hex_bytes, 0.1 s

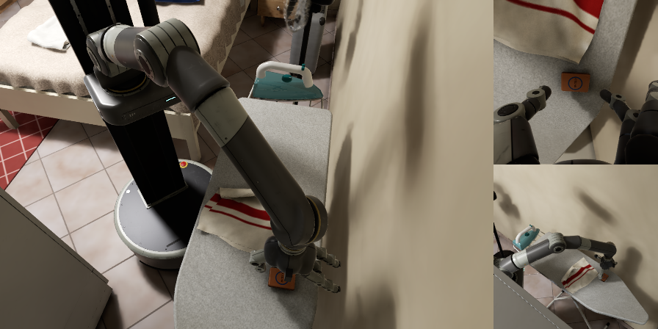R 91 809 264, 0 100 0, 99 0 -15, 91, tips 0 -58 176, 30 125 157, 0 56 178, -30 122 159. Camera 1763, 0 81 59, 100 0 0

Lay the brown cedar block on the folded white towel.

7FF7FD86480080080073480083F8018007EB81A8007A88008007F380D
